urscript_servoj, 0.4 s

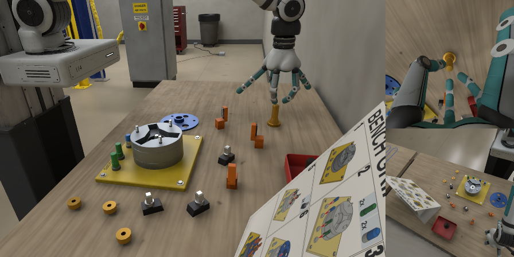R joints -9 54 69 0 57 84, 723 108 95, 0 0 -100, 27 -96 0, 36, tips 0 -26 147, 113 -36 129, 15 21 146, -16 21 146, -112 -37 130. Torso joints 755. Base. Camera 626 -697 392, -19 87 -46, 98 20 -4
servoj([-0.1617, 0.9493, 1.1970, -0.0030, 0.9945, 1.4583])
rq_move(197)
set_thumb([0.000, -0.026, 0.147])
set_index([0.113, -0.036, 0.129])
set_middle([0.015, 0.021, 0.146])
set_ring([-0.016, 0.021, 0.146])
set_little([-0.112, -0.037, 0.130])
set_torso([0.755])
set_base([0.000, 0.000, 0.0000])

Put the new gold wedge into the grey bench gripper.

servoj([-0.1582, 0.9881, 1.2054, -0.0032, 0.9486, 1.4552])
set_index([0.112, -0.036, 0.130])
set_ring([-0.016, 0.022, 0.146])
